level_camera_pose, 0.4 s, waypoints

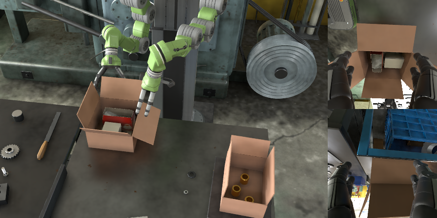R -246 1158 1355, -1 71 -70, 100 3 2, 126, tips 18 -74 147, 18 74 147, -18 74 147, -18 -74 147. L -71 1041 1135, -26 97 5, -13 1 -99, 126, tips 18 74 146, 18 -74 147, -18 -74 147, -18 74 147. Camera 1243, 0 69 72, 100 -1 0
R439789589499571430600503502126t500500500i500500500m500500500r500500500 L482760534474597505487501401126t500500500i500500500m500500500r500500500

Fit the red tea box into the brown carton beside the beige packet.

R452795578490560420599500488126t500501500 L482760534475597504487501401126
